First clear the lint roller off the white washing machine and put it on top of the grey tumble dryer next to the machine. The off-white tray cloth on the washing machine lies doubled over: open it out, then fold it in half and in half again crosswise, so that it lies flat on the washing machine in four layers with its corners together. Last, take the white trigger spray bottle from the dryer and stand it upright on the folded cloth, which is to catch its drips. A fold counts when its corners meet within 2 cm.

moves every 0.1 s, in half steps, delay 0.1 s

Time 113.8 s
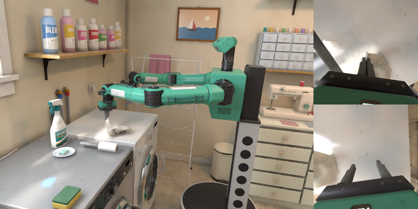C516 R451622666480598505523500597064e533579723 L419632614486597519582501558003e498573542

L506476501502500502500
L510452503502500504500
L514430502503500508500
L517416504503498510500
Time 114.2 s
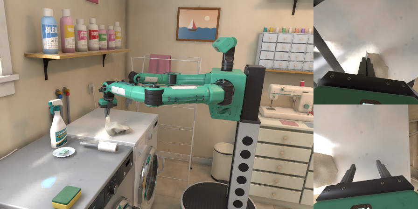C516 R451622666480598505523500597064e533579723 L421625615484597520582502558003e499571540

L517410504503498508500e505462487
L517410504503500508500e505458489
L517410504503500510500e507462487
L517410504503498510500e505464493
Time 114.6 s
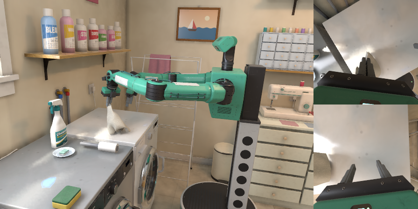C516 R451622666480598505523500597064e533578723 L424606615477595522581506559003e500563535

L515408504503498510500
L517408504503500510500
L517408504503500510500
L519408504503498510500
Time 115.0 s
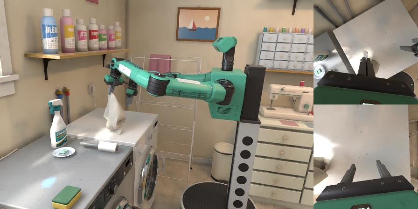C516 R451622666480598505523500597064e533579723 L427587616470592525580510560003e502555531

L517408504503498510500e506462501
L517410504503500508500e507458505
L517410504503500510500
L515418504503498510500
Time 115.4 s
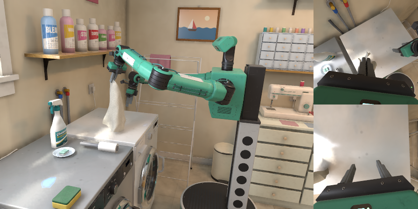C516 R451622666480598505523500597064e533578723 L430567616463589527578514560003e505546530

L512434503501498506500
L510454503500500504500
L506476503
L504490502500500502500
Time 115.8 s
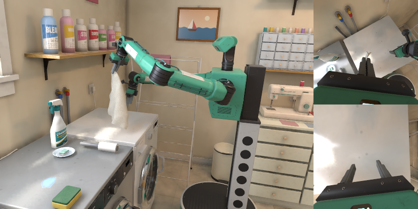C516 R451622666480598505523500597064e533579723 L432554617459587528577517561003e506541531

hold
hold
hold
hold
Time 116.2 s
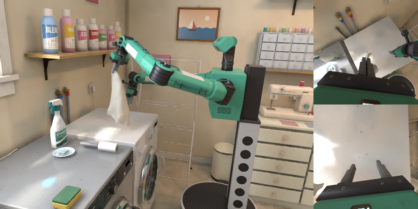C516 R451622666480598505523500597064e533579723 L432554617459587528577517561003e506541530

hold
hold
hold
hold
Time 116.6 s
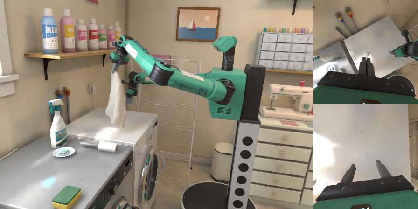C516 R451622666480598505523500597064e533579723 L432554617459587528577517561003e506541530

hold
hold
hold
hold
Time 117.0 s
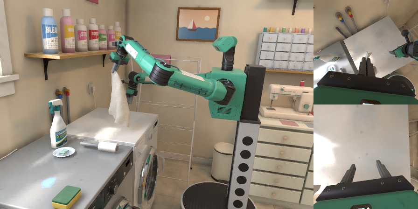C516 R451622666480598505523500597064e533579723 L432554617459587528577517561003e506541530

hold
hold
hold
hold
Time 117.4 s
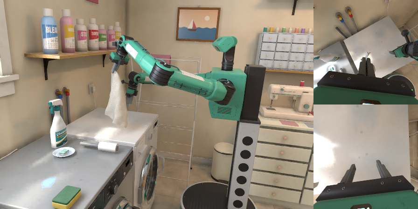C516 R451622666480598505523500597064e533579723 L432554617459587528577517561003e506541530

hold
hold
hold
hold
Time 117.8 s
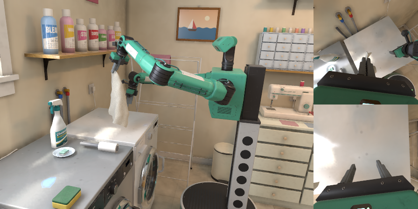C516 R451622666480598505523500597064e533579723 L432554617459587528577517561003e506541530

hold
hold
hold
hold
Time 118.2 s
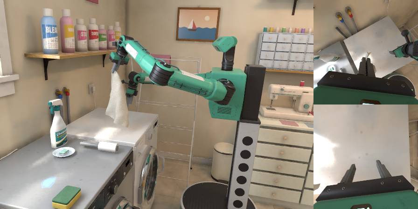C516 R451622666480598505523500597064e533579723 L432554617459587528577517561003e506541530

hold
hold
hold
hold
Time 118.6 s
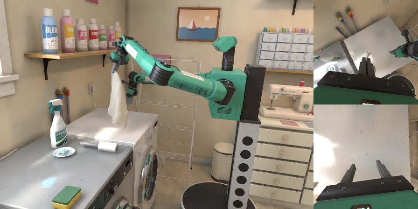C516 R451622666480598505523500597064e533579723 L432554617459587528577517561003e506541530

hold
hold
hold
hold
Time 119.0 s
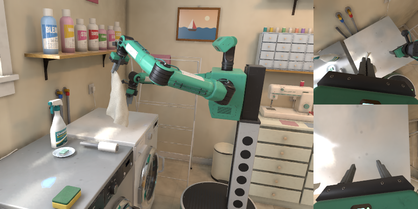C516 R451622666480598505523500597064e533579723 L432554617459587528577517561003e506541530

hold
hold
hold
hold
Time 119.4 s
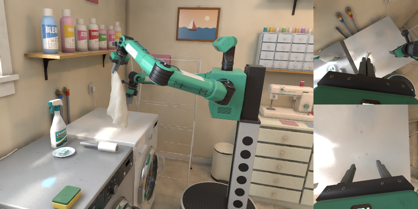C516 R451622666480598505523500597064e533579723 L432554617459587528577517561003e506541530

hold
hold
hold
hold
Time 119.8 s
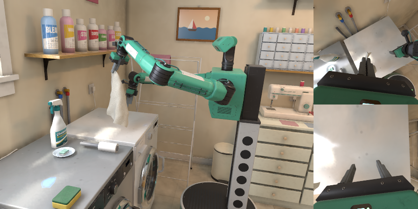C516 R451622666480598505523500597064e533579723 L432554617459587528577517561003e506541530

hold
hold
hold
hold
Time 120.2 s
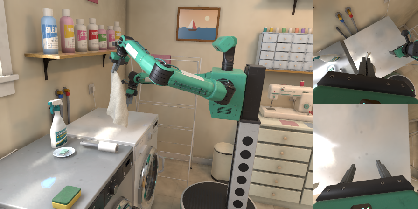C516 R451622666480598505523500597064e533579723 L432554617459587528577517561003e506541530

hold
hold
hold
hold
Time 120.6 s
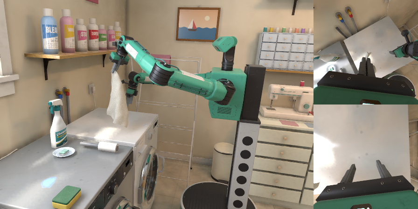C516 R451622666480598505523500597064e533579723 L432554617459587528577517561003e506541530

hold
hold
R501496524496510498500 L485500488502486502500
R499492548491522493500 L467504473504474502500
R499492564489530491500 L458506466504468504500e498498504
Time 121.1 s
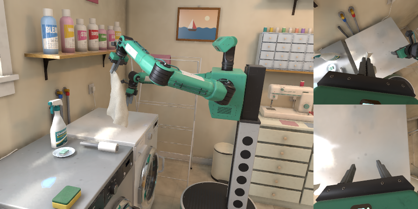C516 R451622670482598504529501596064e534579724 L429555614456586526573517567003e506541530

R499492566487532489500 L456506467506464503500e499496506
R499490568487534489500 L458504464506464503500
R499490568487534489500 L455504461506464503500
R497490567489532489500 L456504463506464503500
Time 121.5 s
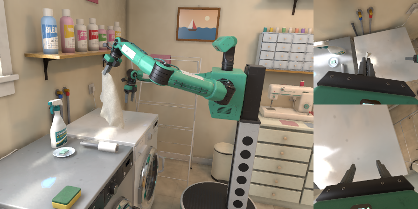C516 R450620684490600498552507585064e536579729 L419556606449584518552514584003e506540530

R497490567489532489500 L458506464506464503500
R497488569487534491500 L458506462504464504500
R497490569489534491500 L460504464504464504500
R497490569489534489500 L467508471506464503500
